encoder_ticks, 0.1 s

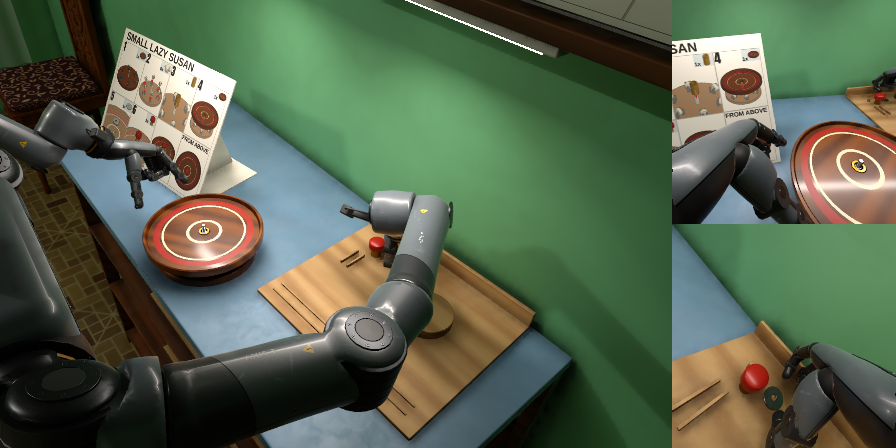R joints 74 30 -70 53 -110 46 -160, 720 3 33, 2 1 -100, 93 37 3, 27, tips 17 15 109, 26 74 109, 6 44 75, -13 40 66. L joints 56 140 -107 140 12 5 116, 380 386 98, 14 -48 -86, -94 -35 4, 69, tips 17 13 122, 29 -101 125, 6 -44 75, -13 -40 66. Torso joints 630. Base. Camera 126 -526 776, 47 59 -65, 80 -60 4
2893,2394,1251,2651,791,2571,230,27,17,15,109,26,74,109,6,44,75,-13,40,66,2690,3644,832,3639,2185,2103,3365,69,17,13,122,29,-101,125,6,-44,75,-13,-40,66,630,0,0,2048

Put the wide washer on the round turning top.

2890,2388,1251,2642,790,2561,220,27,17,16,108,26,73,109,6,44,76,-13,40,67,2690,3644,832,3639,2185,2104,3365,69,17,13,122,29,-105,123,6,-43,75,-13,-41,66,630,0,0,2048
